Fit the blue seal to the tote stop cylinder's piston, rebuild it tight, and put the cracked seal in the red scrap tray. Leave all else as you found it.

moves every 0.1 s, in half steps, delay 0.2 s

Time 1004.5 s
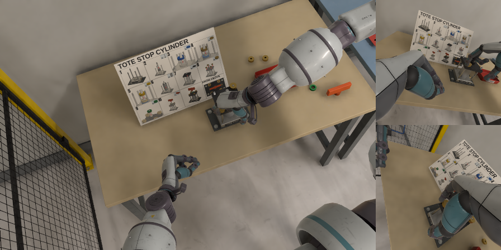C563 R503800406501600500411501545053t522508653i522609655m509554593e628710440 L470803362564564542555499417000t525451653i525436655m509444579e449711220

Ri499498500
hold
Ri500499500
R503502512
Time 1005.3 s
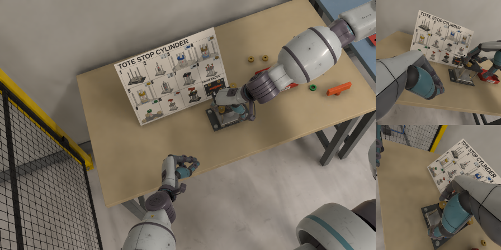C563 R506801412500600500410500544056t522508653i523614654m509554593e632711441 L470803362564564542555499417000t525451653i525436655m509444579e449711220

R550502504i498491501e544498504
R540498482i500490501e530498502
R515500461i501492501e500502500
R488498458i501499500e475502498
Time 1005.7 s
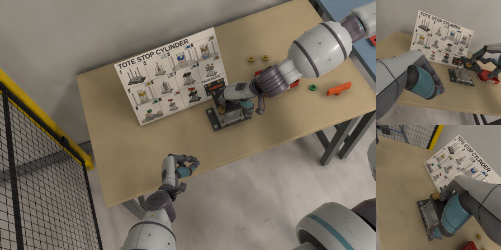C563 R514801412500600500411500545052t521507653i521607655m509554593e640710442 L471803362564564542555499417000t525451653i525436655m509444579e449711220

R471500466e462500497
R460504481i500505500e456502496
R452500499i500507500e455500494
R461498520i499510499e471500496
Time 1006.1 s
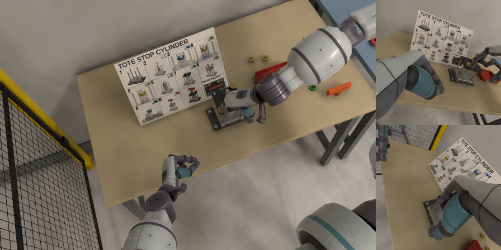C563 R509801406500600500410500545049t522507653i522601655m509554593e633711441 L470803362564564542555499417000t525451653i525436655m509444579e449711220

R485498539i499508499e500496500
R513502545e524500504
R529496539e542496505
R541498522i499497500e546498504
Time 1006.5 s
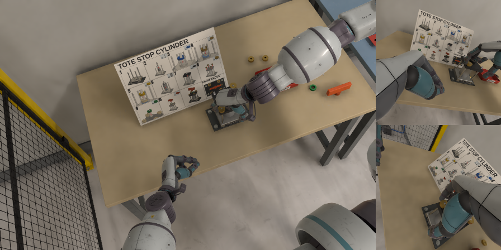C563 R505801412501600500410501544056t522508653i522614654m509554593e632710441 L470803362564564542555499417000t525451653i525436655m509444579e449711220

R548498505i499494501e549498503
R538502482i500493501e533502503
R511500463i501495501e502502501
R488502458e472504499
